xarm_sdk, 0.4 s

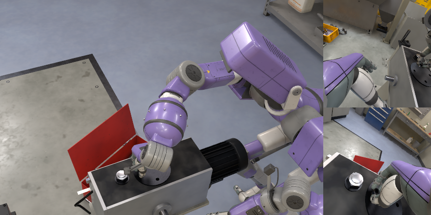R 653 -44 644, 0 0 -100, -13 -99 0, 12, tips 15 33 124, 24 60 126, 7 60 125, -10 40 66. L 489 177 676, 7 -74 -66, -91 -33 27, 96, tips 15 12 123, 21 -106 124, 4 -106 125, -13 -107 122. Camera 959 648 1690, -33 -62 -71, -90 43 4
right.set_servo_cartesian([653.4, -44.2, 644.2, -179.9, -0.1, -7.7])
right.set_gripper_position(106)
right.move_thumb(15.4, 32.9, 124.2)
right.move_index(24.3, 59.6, 125.8)
right.move_middle(6.5, 60.1, 125.2)
right.move_ring(-9.9, 40.4, 66.1)
left.set_servo_cartesian([488.7, 177.1, 675.7, 157.8, -44.1, -54.4])
left.set_gripper_position(850)
left.move_thumb(15.0, 12.0, 123.1)
left.move_index(21.1, -105.6, 124.2)
left.move_middle(3.9, -106.2, 125.3)
left.move_ring(-12.6, -106.9, 121.5)

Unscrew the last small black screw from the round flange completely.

right.set_servo_cartesian([652.6, -44.9, 643.7, -179.6, -0.2, 36.1])
right.set_gripper_position(0)
right.move_thumb(17.5, 55.8, 115.2)
right.move_index(21.6, 47.2, 120.7)
right.move_middle(5.5, 49.2, 120.4)
right.move_ring(-9.9, 40.4, 63.1)
left.set_servo_cartesian([488.8, 177.1, 675.6, 157.9, -44.1, -54.5])
